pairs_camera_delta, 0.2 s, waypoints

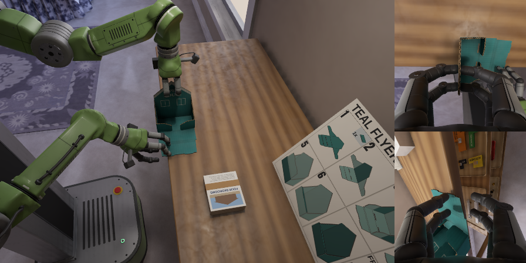R -119 67 793, 64 34 69, -76 40 51, 40, tips 19 -28 146, 18 28 146, -18 28 146, -18 -28 146. L -84 -132 803, -1 63 77, 15 77 -62, 0, tips 17 6 129, 18 -9 129, -18 -9 129, -18 6 127. Base. Camera 1406, 1 -63 -78

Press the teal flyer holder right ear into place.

R: position x=+0 y=+0 z=+0 grip=+1 thumb thumb_x=+0 thumb_y=+0 thumb_z=+0 index index_x=+0 index_y=+0 index_z=+0 middle middle_x=+0 middle_y=+0 middle_z=+0 ring ring_x=+0 ring_y=+0 ring_z=+0 | L: position x=-1 y=+7 z=+3 rotation rx=+0.9 ry=-0.3 rz=+0.2 thumb thumb_x=+1 thumb_y=-14 thumb_z=-11 index index_x=-1 index_y=+20 index_z=-12 middle middle_x=+0 middle_y=+21 middle_z=-14 ring ring_x=+0 ring_y=-17 ring_z=-12
